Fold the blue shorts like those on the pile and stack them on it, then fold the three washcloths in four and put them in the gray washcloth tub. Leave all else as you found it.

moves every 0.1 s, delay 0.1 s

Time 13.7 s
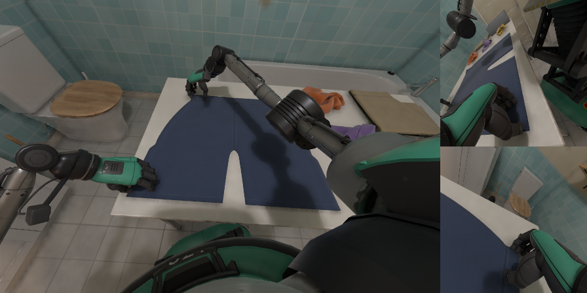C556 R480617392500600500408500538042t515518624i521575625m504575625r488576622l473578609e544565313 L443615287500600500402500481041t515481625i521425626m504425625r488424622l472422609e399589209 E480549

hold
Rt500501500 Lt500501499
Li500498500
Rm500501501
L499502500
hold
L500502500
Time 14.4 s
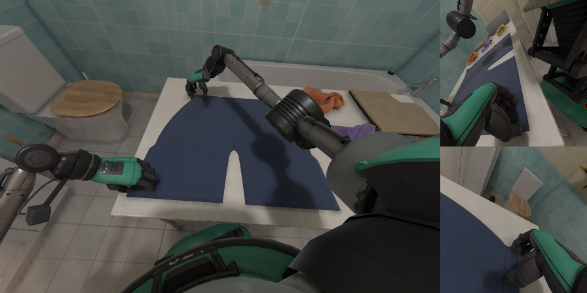C556 R480617392501600500408501538042t515518625i521575625m504575625r488576622l473578609e543565313 L443615287500600500402500481042t515482624i521425625m504425625r488424622l472422609e399589208 E480549

Rt500504500i500497500m500498500r500497500l500498500 Lt500498500i500501500m500502500r500503500l500502500
Rt500506500i500495500m500495500r500495500l500496500 Lt500496500i500504500m500505500r500505500l500504500
R501505500i500495500m500495500r500495500l500496500 L500503500i500504500r500505500l500504500
Rt500506500i500494500m500495500r500495500l500495500 Lt500496500i500505500m500505500r500505500l500505500
Rt500506500i500494500m500495500r500495500l500495500 Li500504500m500505500r500505500l500505500
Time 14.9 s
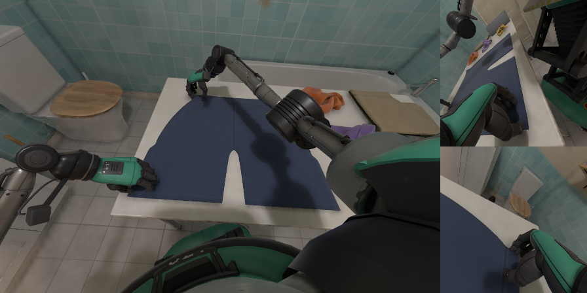C556 R480617392501600500408500538035t515520625i521570626m504570625r488571622l473574609e543565313 L443615287500600500402500481036t515479624i521428625m504428625r488429622l472426609e399589208 E480549

Rt500506500i500494500m500495500r500495500l500495500 L499504500t500497500i500505500m500505500r500505500l500505500
Rt500507499i500494500m500495500r500495500l500495500 Lt500497500i500505500m500505500r500505500l500505500
R500505500t500502499i500494500m500495500r500495500l500495500 Lt500497500i500505500m500505500r500505500l500505500
Ri500494500m500495500r500495500l500495500 Lt500496500i500505500m500505500r500505500l500505500
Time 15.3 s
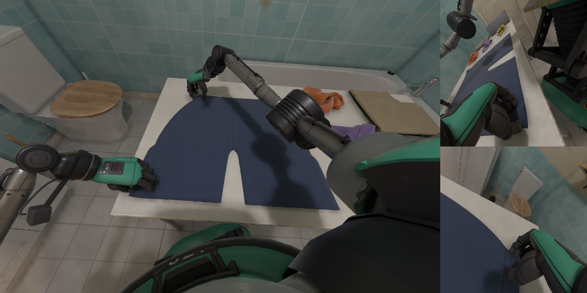C556 R480617392501600500408501538026t516523625i521563626m504564625r488565622l472568609e543565313 L443615287500600501402501481029t515476624i521432625m504432625r488436622l472432609e399589208 E480549

Ri500493500m500495500r500495500l500495500 L498503500i500505500m500505500r500505500l500506500
Ri500493499m500495500r500495500l500495500 Lt500496500i500505500m500505500r500505500l500506500
R500504500i500492499m500495500r500494500l500495500 L498504500t500496500i500506500m500506500r500505500l500506500
Ri500493499m500495500r500494500l500494500 Li500506500m500506500r500505500l500506500
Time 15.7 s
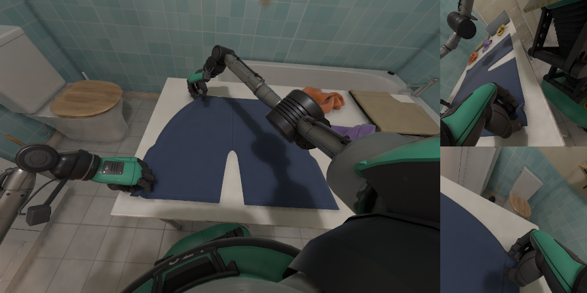C556 R480617392500600500408500538020t516522624i521556626m504558625r488558622l472561609e543565313 L443615287501600500402501481021t515472624i521437626m504436626r488442622l472439609e399589208 E480549

Ri500494500m500495500r500494500l500494500 Lt500496500i500506499m500506499r500505500l500506500
R500505500i500494499m500496500r500494500l500494500 Lt500495500i500507499m500506499r500506500l501506500
Ri500495499m500496500r500494500l500494500 L498503499i501506499m500506499r500506500l501506500
Rm500496500l501494500 Lt500494500i501501500r500506500l500505500
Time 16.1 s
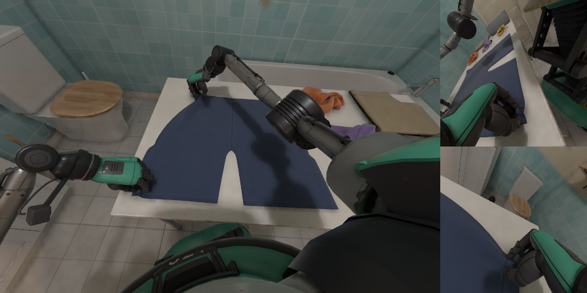C556 R480617392500600500408500538014t516522624i521549625m504552625r487551622l472554609e543565313 L443615287500600500402501481012t515469625i520442626m504443625r488448622l472447610e398589208 E480549

Rm500496500 L499504500t500494500m500505501
Rt500512498i499496498m500499499 Lt500493500
Rt502529492i498487494m500496497 Lt500493500m501505500
Rt504542483i497480489m501492495 Lt500492499m501501499
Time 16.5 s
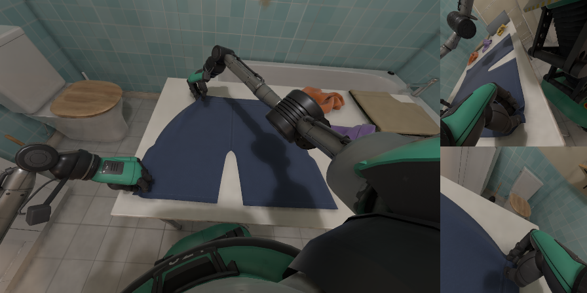C556 R480617392500600500408500538009t516523624i521547624m504548625r488548622l473549610e543565313 L443615287500600500402500481006t515466625i521442626m503447626r487453622l472451610e399589209 E480549

Rt505543480i497478488m501490495 Lt501494498i500502499m500502499r500499499l501499500
Lt502479492i499511496m500507497
Rt505542479m500488494 Lt505464482i498520492m501512495
Rt505543478m502487494 Lt507456474i498524489m502515493
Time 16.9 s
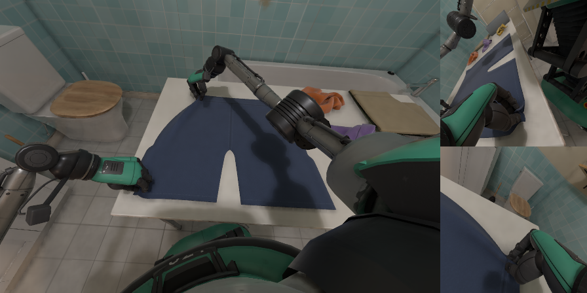C556 R480617391500600500408500538001t516530624i521546624m503548624r488548622l473549609e543565313 L443615287500600501402500481001t515461625i521443625m503448626r487452621l473450610e398589209 E480549

Lr500501500
Rt505543478
Rt505544478 Lm504514493
Lt507457474i498523489m504515493r500501500l500501500
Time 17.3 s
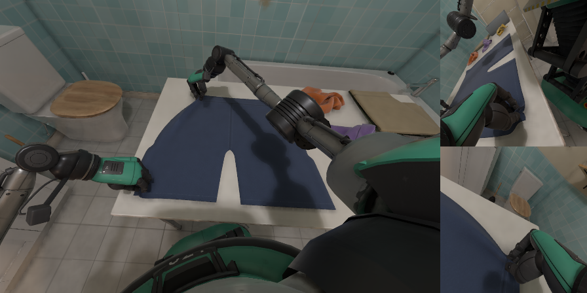C556 R480617392500600500408500538001t516531624i521546624m504547625r488548622l473549609e543565313 L443615287500600501402500481000t514460624i521445625m501448626r487452622l473450610e398589209 E480549

R502501501501500500500 L500499499
R503497501t505544477 L501494499m501516492
R505491500502501499500 L503486500
R507484500503502499500m502487492 L504478501i497524488m501517491
